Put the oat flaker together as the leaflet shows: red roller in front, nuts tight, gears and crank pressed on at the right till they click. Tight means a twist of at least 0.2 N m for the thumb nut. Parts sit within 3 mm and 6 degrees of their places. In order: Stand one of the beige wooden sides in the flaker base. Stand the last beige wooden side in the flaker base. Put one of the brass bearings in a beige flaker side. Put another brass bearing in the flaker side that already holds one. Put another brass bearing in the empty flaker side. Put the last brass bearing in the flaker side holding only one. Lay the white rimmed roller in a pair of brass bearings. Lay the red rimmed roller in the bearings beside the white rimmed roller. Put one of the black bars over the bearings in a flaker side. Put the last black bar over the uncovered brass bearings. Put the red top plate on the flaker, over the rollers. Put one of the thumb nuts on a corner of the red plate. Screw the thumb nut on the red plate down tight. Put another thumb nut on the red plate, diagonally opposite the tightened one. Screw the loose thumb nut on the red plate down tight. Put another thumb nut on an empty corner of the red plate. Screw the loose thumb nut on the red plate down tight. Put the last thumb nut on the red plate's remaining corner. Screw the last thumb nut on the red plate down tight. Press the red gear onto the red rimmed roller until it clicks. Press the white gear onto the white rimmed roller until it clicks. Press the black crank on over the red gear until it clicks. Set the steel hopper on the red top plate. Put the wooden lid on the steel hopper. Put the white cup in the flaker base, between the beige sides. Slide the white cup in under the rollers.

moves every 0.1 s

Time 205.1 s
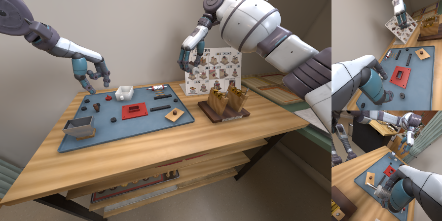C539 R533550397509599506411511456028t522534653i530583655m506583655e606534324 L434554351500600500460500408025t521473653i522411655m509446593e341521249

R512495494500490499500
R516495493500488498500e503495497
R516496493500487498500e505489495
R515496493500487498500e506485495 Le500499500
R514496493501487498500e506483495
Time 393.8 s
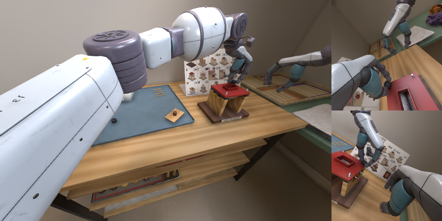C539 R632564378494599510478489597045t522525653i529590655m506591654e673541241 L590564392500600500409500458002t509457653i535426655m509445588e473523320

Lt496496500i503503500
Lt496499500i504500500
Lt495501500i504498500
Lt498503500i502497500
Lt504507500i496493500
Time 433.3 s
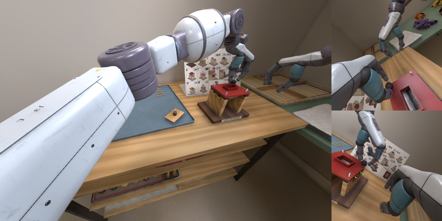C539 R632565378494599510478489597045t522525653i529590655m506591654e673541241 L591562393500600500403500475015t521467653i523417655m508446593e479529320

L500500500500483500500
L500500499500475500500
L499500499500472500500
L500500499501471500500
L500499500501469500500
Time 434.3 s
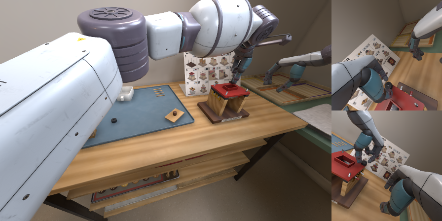C539 R632565378494599510478489597045t522525653i529590655m506591654e673541241 L591562392500600500468500405015t521467653i523417655m508446593e477514318

hold
L499500500500499501500
hold
hold
hold
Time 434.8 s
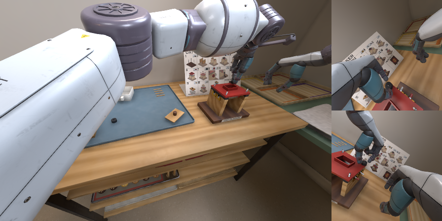C539 R632564378494599510478489597045t522525653i529590655m506591654e673541241 L591562392500600500474500403015t521467653i523417655m508446593e479514317

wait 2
Lt500498500i500502500
Lt500495500i500505500
Li500505500
Lt500496500i501506500
Lt500496500i501506500
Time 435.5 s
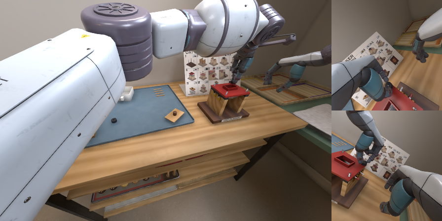C539 R632565378494599510478489597045t522525653i529590655m506591654e673541241 L591562392500600500474500404008t522462653i523422655m508446593e479514317

Lt500496500i501506500
Lt500496500i500500499
Lt500499500i500504499
Lt500496499i501508498m500500498
L500501500t500496498m500500496
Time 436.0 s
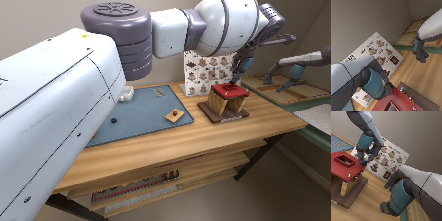C539 R632565378494599510478489597045t522525653i529590655m506591654e673541241 L591562392500600501474500404002t522459653i524426655m508446592e479514317

Lt500495498i501508498
L500501500t500495499i501507498m500500496
Lt500496499i501507498m500500496
L500501500t500496499i501506498m500500496
Li501507498m500500496
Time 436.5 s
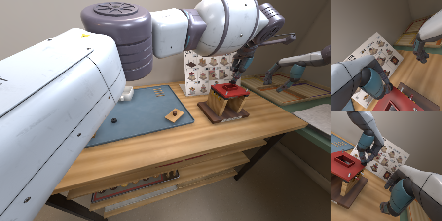C539 R632565378494599510478489597045t522525653i529590655m506591654e673541241 L591562393500600501474501404000t522453651i525430654m508446585e479514317

Lt500496499i501508498m500500496
L501500500m500500496
Lm500500496
Lm500499497
hold
hold
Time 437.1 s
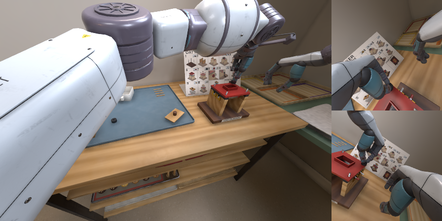C539 R632565378494599510478489597045t522525653i529590655m506591654e673541241 L591562393500600500474500404000t522454652i525432654m509444579e479514317

hold
L500500500
hold
Lt501497499i501505498
Lt501500500i500502499
Lt500501500i500500499m500500501
Lm500500502
Lm500501503
Li500502500
Lt500499500i500503500m500500501
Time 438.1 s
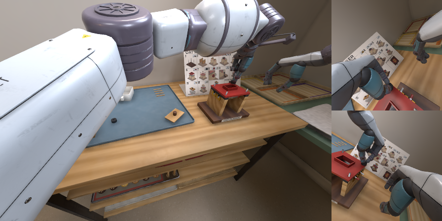C539 R632565378494599510478489597045t522525653i529590655m506591654e673541241 L591562393500600500474500404000t522455652i525431654m509445582e479514317

Lt500498499i500504499m500499498
Lt500497499
Lt500497499i501505498m500499498
Lt500501501i500501500
L500499499m500501501
Li500500499m500501502
L500499500t500504500i500496500m500501504
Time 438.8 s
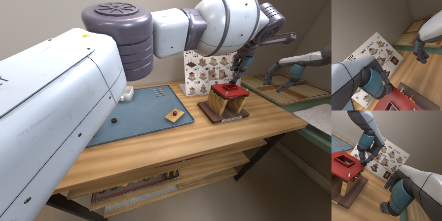C539 R632565378494599510478489597045t522525653i529590655m506591654e673541241 L591561393500600500474500404000t522455653i525431654m509445581e479514317

Lt500511501i499488501m500502505
Lt500516501i498482501m500501509
Li498485501
Lt500508500m500499506
Li499497500
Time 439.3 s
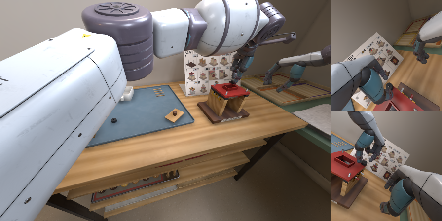C539 R632565378494599510478489597045t522525653i529590655m506591654e673541241 L591561393500600500474500404022t522471653i523412655m509446592e479514317

hold
Lm500500501
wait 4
L500501500
L500502500500501500500
L500503500
L500504500500501500500
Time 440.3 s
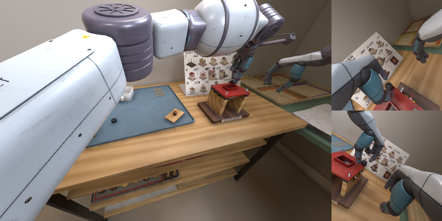C539 R632565378494599510478489597045t522525653i529590655m506591654e673541241 L591562393500600500473500404023t521472653i522412655m509446593e479514317

L500505499500502500500
L500505499
L500504499500501500500
L500504499499501500500
L500503500
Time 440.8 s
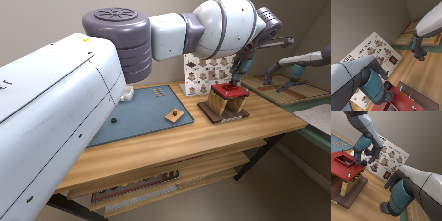C539 R632564378494599510478489597045t522525653i529590655m506591654e673541241 L591564392500600500471500404023t521472653i522412655m509446593e478515318

L499502500500501500500
hold
hold
hold
hold
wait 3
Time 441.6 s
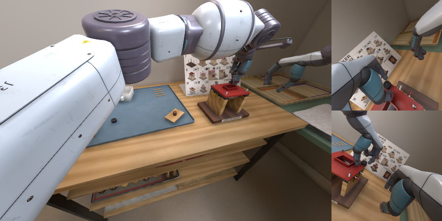C539 R632565378494599510478489597045t522525653i529590655m506591654e673541241 L591565392500600500470500405024t522472653i522411655m509446593e478516318

L500499501t500499500i500502500
Lt500495499i500506499m500500499
Lt500499500i500502500m499500500
Lt500499500
Lm500500501
hold
Li500502500
Lt500496500i501506500
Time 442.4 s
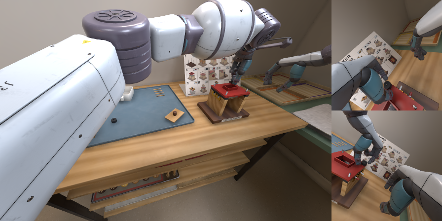C539 R632565378494599510478489597045t522525653i529590655m506591654e673541241 L591564392500600500470500405020t522470653i522414655m509446593e478516318

Lt500495500
Li501506500
Lt499496500i500505500
Lt499497500i500505500
Lt500496500i500501500
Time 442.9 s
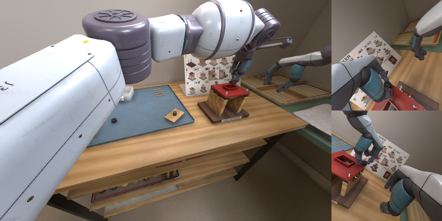C539 R632565378494599510478489597045t522525653i529590655m506591654e673541241 L591564392500600500470500405011t521465653i523422655m509446593e478516318

Lt500499500i500503499
Lt500496499i501507498m500500498
Lt501494498i502509497m500501496
hold
Lt500493498i501508498m500500496
Lm500500496
Lm500500496
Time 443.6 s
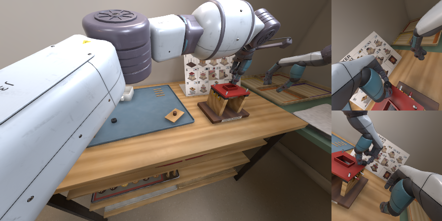C539 R632565378494599510478489597045t522525653i529590655m506591654e673541241 L591565392500600500470500405009t521464653i524423655m509446588e478516318

Lt501494499m500500496
hold
Lm500500496
hold
Lm500500496
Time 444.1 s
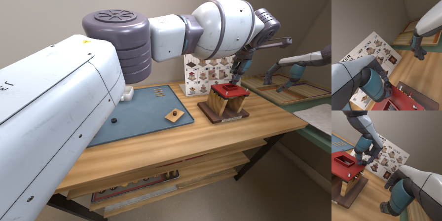C539 R632565378494599510478489597045t522525653i529590655m506591654e673541241 L591564392500600500470500405009t521464653i523423655m509446582e478516318

hold
Lm500499498
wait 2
Lt501497499i501503499m500501502
Lt500504500i500496500m500501503
Lt500505500i500495500m500501504
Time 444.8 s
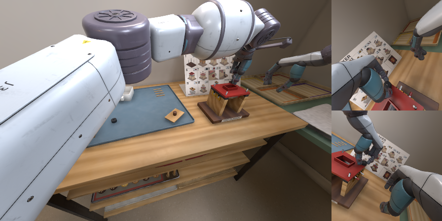C539 R632565378494599510478489597045t522525653i529590655m506591654e673541241 L591565392500600500470500405012t521465653i524421655m509446581e478516318

Lm500500503
Lm500500503
Lm500500503
Lt500499500i500501500
Lt500495499i500505499
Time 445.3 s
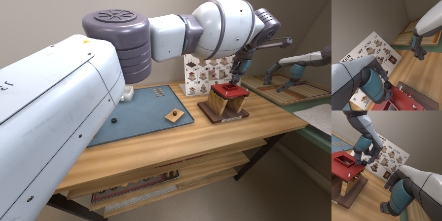C539 R632565378494599510478489597045t522525653i529590655m506591654e673541241 L591564392500600500470500405016t521468653i524418655m509446586e478516318

Lt501491499i501510499m500500501
Lt501488498i501512498
Lt499491499m500500501
Lt497491499i502509498
Lt497491499i504510498m500499501
Lt495490498i505510497
